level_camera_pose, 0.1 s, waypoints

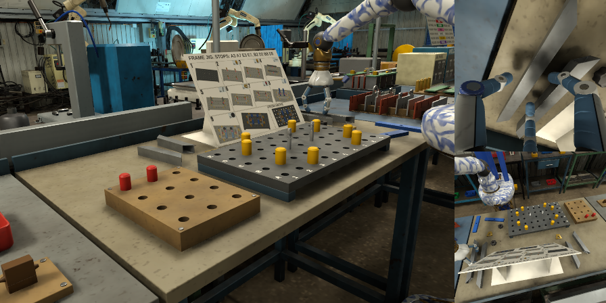R 355 258 1385, 0 100 0, -72 0 -70, 67, tips 0 -41 146, 36 21 147, -36 21 147. Base. Camera 298, -1 29 96, 100 2 0
R589565596500600500428500430067t500500500i500500500m500500500 B500500500

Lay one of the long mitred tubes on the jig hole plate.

R589569596500600500428500430068t500501500i501501500m501500500
